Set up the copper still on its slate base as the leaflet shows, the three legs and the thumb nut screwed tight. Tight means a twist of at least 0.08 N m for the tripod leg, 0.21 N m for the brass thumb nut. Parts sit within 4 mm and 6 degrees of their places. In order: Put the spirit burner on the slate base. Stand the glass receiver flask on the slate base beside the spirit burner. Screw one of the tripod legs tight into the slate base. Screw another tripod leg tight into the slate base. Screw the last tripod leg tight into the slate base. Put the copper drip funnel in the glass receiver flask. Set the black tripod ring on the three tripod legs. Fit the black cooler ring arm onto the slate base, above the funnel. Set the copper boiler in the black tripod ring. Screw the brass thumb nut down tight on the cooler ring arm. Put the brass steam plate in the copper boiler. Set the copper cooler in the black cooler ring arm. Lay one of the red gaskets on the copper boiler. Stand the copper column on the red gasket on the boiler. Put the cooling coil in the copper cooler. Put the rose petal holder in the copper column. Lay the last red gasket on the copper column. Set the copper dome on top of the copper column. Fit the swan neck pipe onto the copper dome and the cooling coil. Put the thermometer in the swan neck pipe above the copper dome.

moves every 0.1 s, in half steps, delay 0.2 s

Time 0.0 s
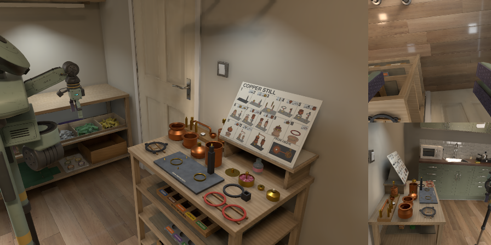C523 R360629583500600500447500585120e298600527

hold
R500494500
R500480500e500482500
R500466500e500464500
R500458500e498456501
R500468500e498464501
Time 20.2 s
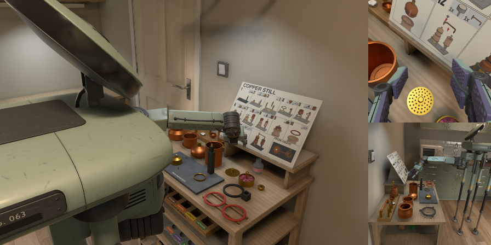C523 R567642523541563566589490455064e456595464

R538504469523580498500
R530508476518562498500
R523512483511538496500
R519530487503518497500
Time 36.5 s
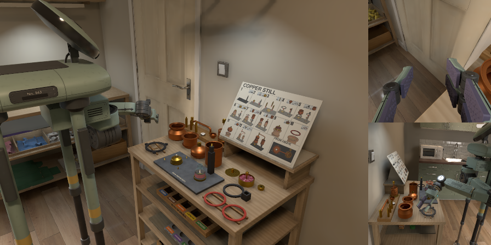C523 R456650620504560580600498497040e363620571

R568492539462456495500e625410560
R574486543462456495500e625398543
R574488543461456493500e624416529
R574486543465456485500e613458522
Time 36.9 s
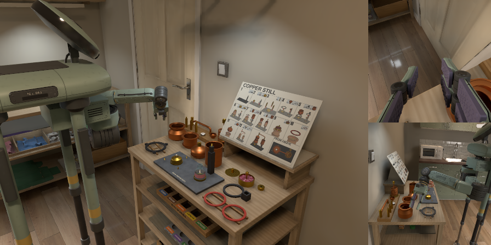C523 R469648628484580558596498529034e389605584

R574488543467456480500e602482516
R574490545469458475500e598488511
R574490545473458474500e592504507
R569490543475458473500e589514503
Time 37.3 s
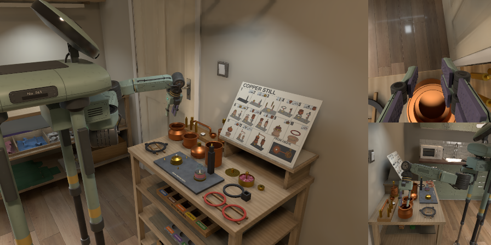C523 R485645637481594529581498559034e413598588

R563496538475458473500
R548502531476460475500
R537508525479466478500
R530518523488478485500
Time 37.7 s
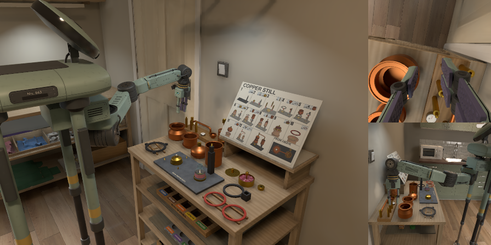C523 R500643645496600503556500583034e432601588

R532530522
R523534517
R512532508
R500518506
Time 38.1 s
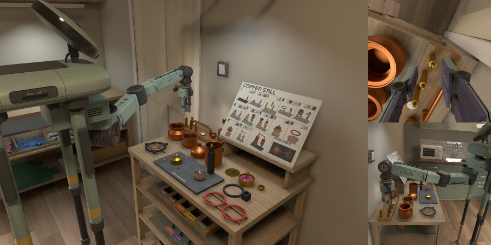C523 R505648648500600499550501586034e443605586

hold
hold
R500500500
R500502500
R499510498
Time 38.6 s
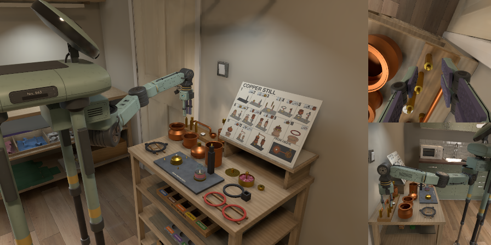C523 R506651649500600500550500586034e443606586

R499522498
R499540498
R502552499
R502548499e493516505
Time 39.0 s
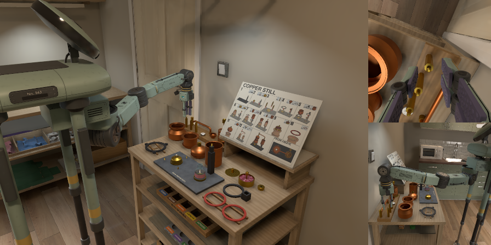C523 R505654649500600500550500586034e441609587

R500536500e495512504
R498520501
hold
R500504500
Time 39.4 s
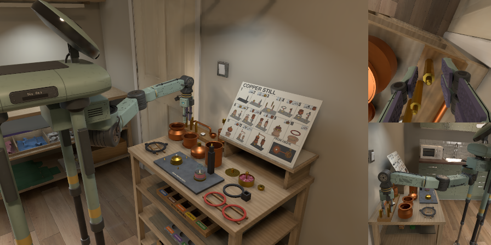C523 R506663649500600500550500586034e440612588

hold
R500500500500500500473
hold
hold
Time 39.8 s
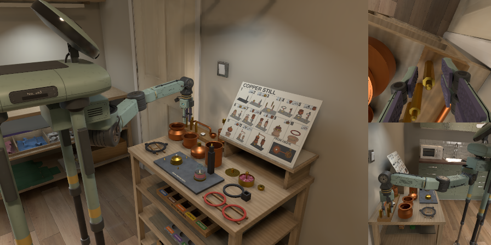C523 R506664649500600500550500586034e439613588

hold
hold
hold
hold
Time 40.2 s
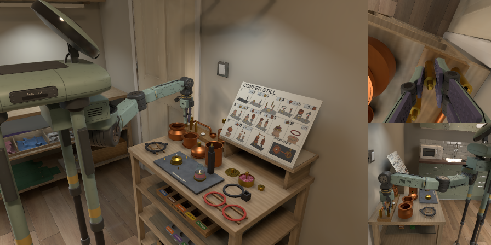C523 R506664649500600500550500586014e439612588

hold
hold
hold
R500488500
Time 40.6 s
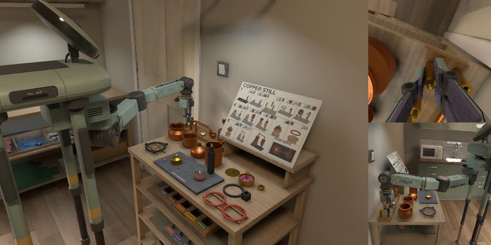C523 R506664649500600500550500586013e439612588

R500470500
R500442496
R501422487
R500420472
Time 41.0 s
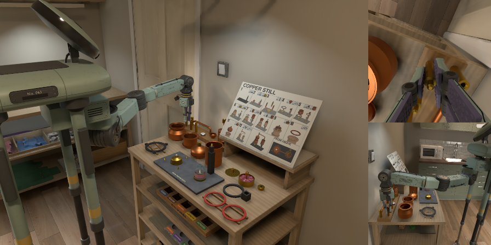C523 R506657648500600500550500586013e440610588

R499430462e478462499
R499452462498492501500e476470498
R499472462498480501500
R499488458498470501500
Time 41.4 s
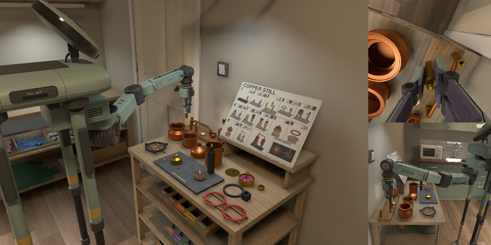C523 R506643642500600500549499587013e436602587

R500494449500466500500
R500500436500462500500
R501506427498462501500
R499512417497462499500e459504504
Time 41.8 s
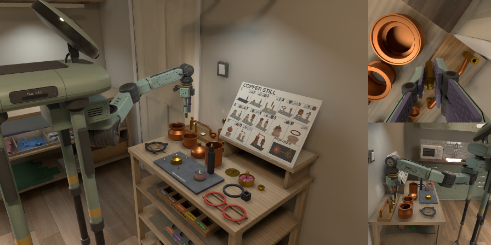C523 R506641631500600501526499596013e428602588

R500512415497462499500e465500502
R499512411498460501500
R501514410498462501500
R500514413498462501500
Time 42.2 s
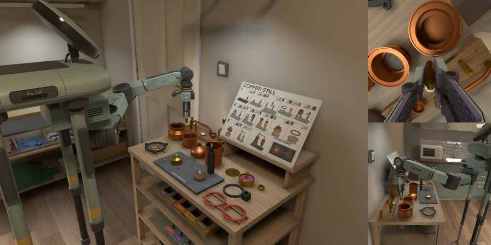C523 R505644613500600501498499600013e421603589

R499514411497462499500e483500500
R502514412497462499500e491494499
R500516415498462501500
R500516413498460501500
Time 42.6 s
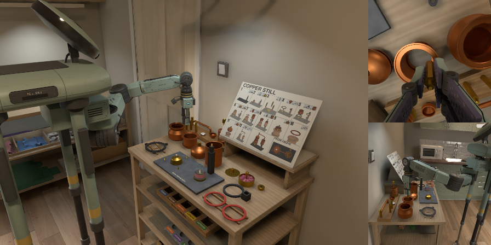C523 R505647595500600501471499596013e417603589

R502514412497462499500
R502512412497462499500e504492499
R500514415498462501500e512488498
R501514423498462501500e512488498
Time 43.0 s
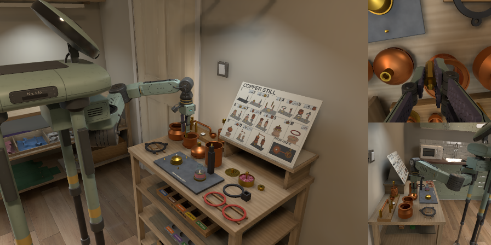C523 R505650576500600500445500584013e417602589

R501514434498462501500
R500514449500466500500
R499516458500470500500
R500528460
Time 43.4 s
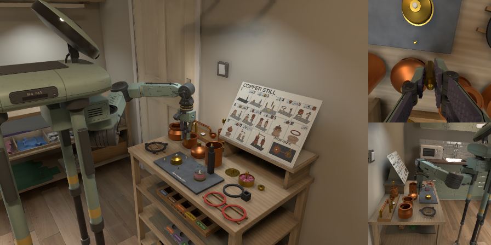C523 R505653562500600501425499566013e420600588

R499538458497494499500
R502538470
R501530485500500500500
R500518496
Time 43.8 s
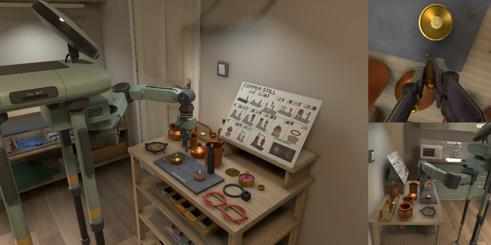C523 R505660554500600500420500559013e422603589

hold
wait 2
R500502500
R499506498e504496499
R499508496499500503500e504494499
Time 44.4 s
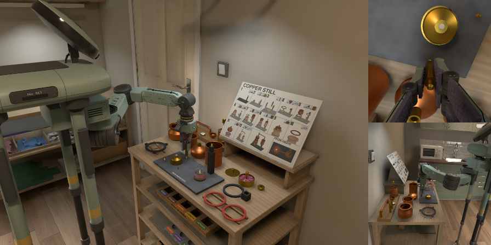C523 R506663553500600500420500560013e423604589

R499508498
R500510500
R500512500
R500512500
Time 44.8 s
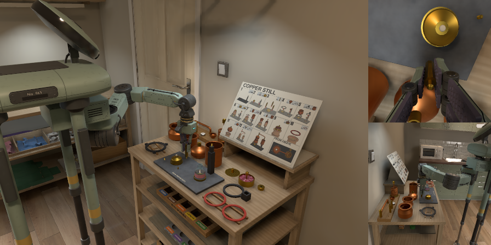C523 R505664553499600500420499560013e423604589

R500508500
R500500500
hold
hold
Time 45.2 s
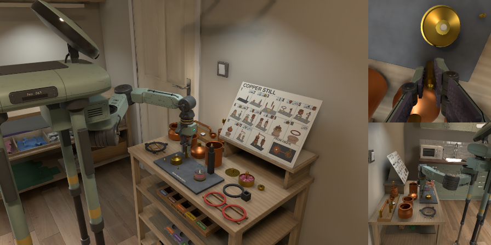C523 R506666553499600500420499560013e423604589

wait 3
R499500498500524500504
R499500498500552500500
R500500500498584501500e499514503
R500500500498606501500
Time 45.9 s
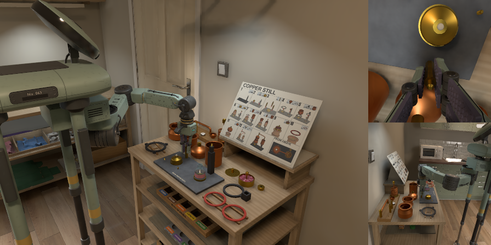C523 R505666553499600500431499573013e423606589

R500500500498618501500
R500500500497620499500e501520502
R500500500497622499500
R500500500500622500500
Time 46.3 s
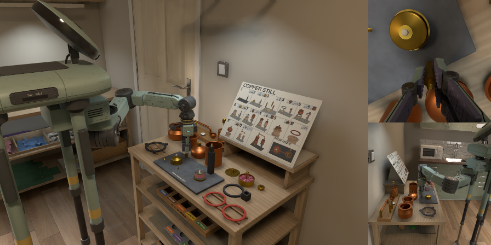C523 R505666553499600500505500600013e424610590

R502500499500620500500e507520502
R502500499498622501500e501510502
R502500499497618499500
R502500499497618499500
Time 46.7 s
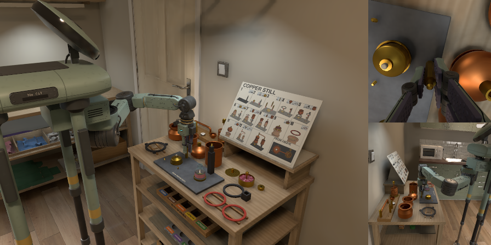C523 R505666553499600500587501550013e424614590

R501500497497620499500e504518500
R501500497497622499500
R501500497497622499500e500508500
R501500497498622501500
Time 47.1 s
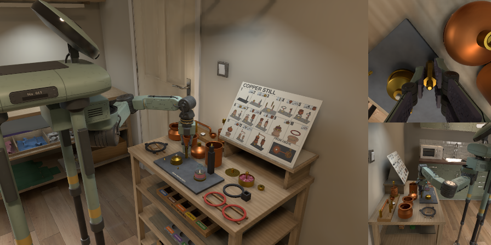C523 R505666553499600500594501465013e425617590

R501500497498618501500
R501500497497620499500e494482500
R501500497497620499500e494472500
R501500497497614499500
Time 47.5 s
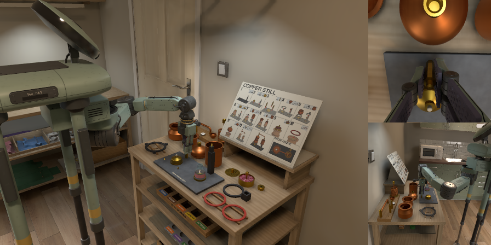C523 R505666553499600500534501406013e425618590

R501500497498596501500e503506501
R501500497498570501500
R501500497498540501500
hold
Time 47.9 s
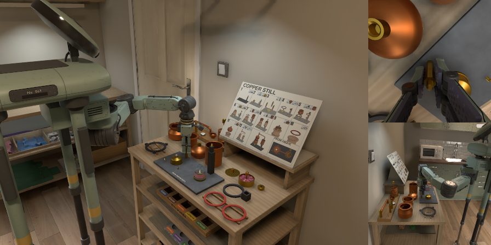C523 R505666553499600501477500403013e425617590

hold
hold
R499494498498500501515
R499494498498500501510
hold
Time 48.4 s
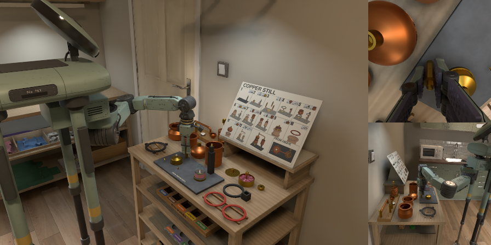C523 R505666553499600500470500404013e425617590

R499500498
hold
hold
R500500500500486500500
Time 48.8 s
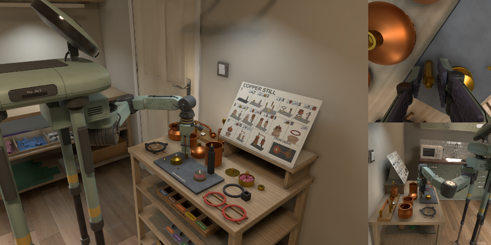C523 R505665553499600500470499404023e425617590

R500500500500464500500
R501500502502436499500
R501500502502408499500e496484500
R500500500502392499500
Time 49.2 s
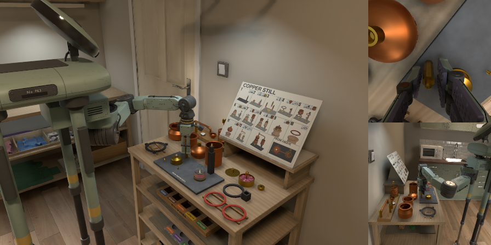C523 R506666553499600500496500400023e425617590

R500498500500384500500
R500498500500384500500e498486501
R500500500500386500500
R500502500502384499500e498482501
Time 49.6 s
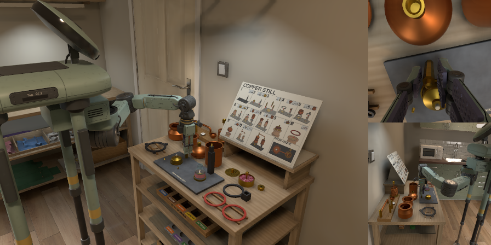C523 R506665553499600500562500421023e424614590

R499502498501386502500
R500498500501384502500e497478499
R500500500502384499500
R500500500502384499500
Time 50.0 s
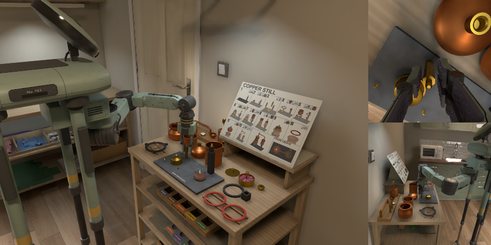C523 R505665553499600500600501494023e424611590

R500500500500384500500e497482499
R500500500500384500500
R500500500500382500500e497476497
R500500500500384500500
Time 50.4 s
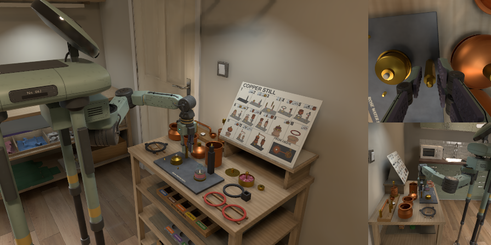C523 R506666553499600500571501571023e424607590

R501500502502386499500e499476496
R500500500503386501500
R499500498500386500500e499476496
R500500500500384500500
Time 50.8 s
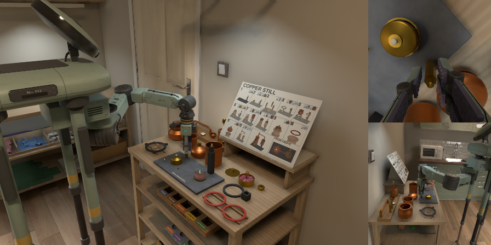C523 R506666553499600500484500599023e423602589

R499498503500384500500e498472494
R500498500500384500500
R500500500502384499500e499468492
R500500500502384499500
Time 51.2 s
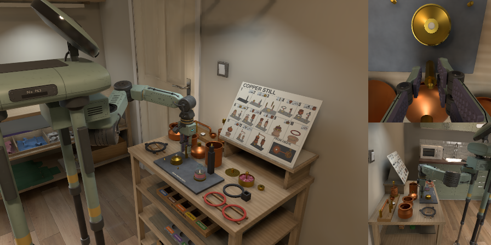C523 R505665553499600500421499562023e423597588

R500500500500384500500
R500500500500398500500e502474493
R500500500500422500500
R500500500500450500486
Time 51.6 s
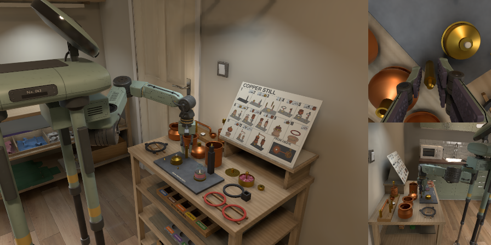C523 R506666553499600500402499482023e423591586

R500500500500478500500
R500500500500494500500
hold
hold
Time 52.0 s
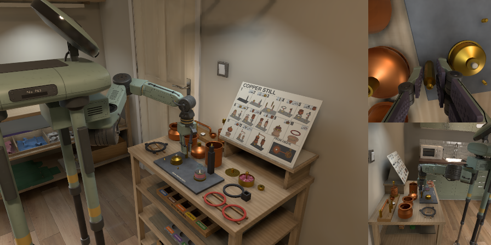C523 R506666553499600500412499453014e423589586

hold
R500498500500514500495
R500498500500536500500e501504502
R499498498500564500500
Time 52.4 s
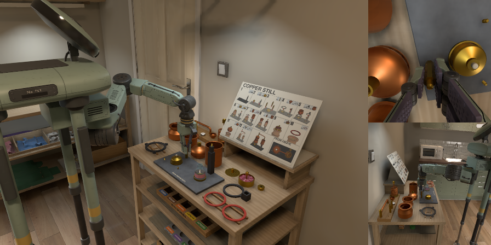C523 R506666553499600500410499456014e423590586

R499500498500592500500
R499500498498610501500e501528508
R499500498498616501504
R499500498498618501500
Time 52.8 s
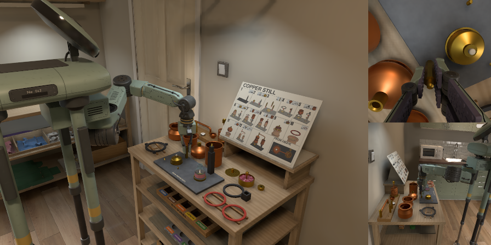C523 R506666553500600500400500505013e423594587

R500500500498616501500e502526506
R500500500498618501500
R500500500498618501500e502524506
R500500500498618501500
